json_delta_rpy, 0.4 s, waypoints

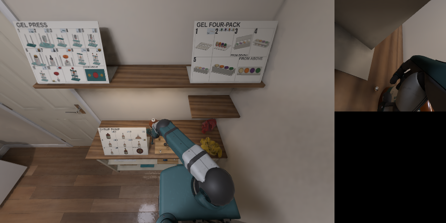R 586 326 851, 33 -19 -92, 51 86 1, 12, tips 17 28 106, 17 66 107, 6 43 74. Base. Camera 17 172 1912, 63 -1 -78, -2 -100 0

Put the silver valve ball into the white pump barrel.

{"arm": {"position": {"x": 16.7, "y": 9.8, "z": -14.7}, "rotation": {"roll": -1.2, "pitch": -1.2, "yaw": 2.0}, "grip": 0.13, "thumb": {"thumb_x": -0.1, "thumb_y": -0.4, "thumb_z": 0.5}, "index": {"index_x": -0.2, "index_y": -0.8, "index_z": 0.1}, "middle": {"middle_x": 0.0, "middle_y": -0.3, "middle_z": -0.1}}}
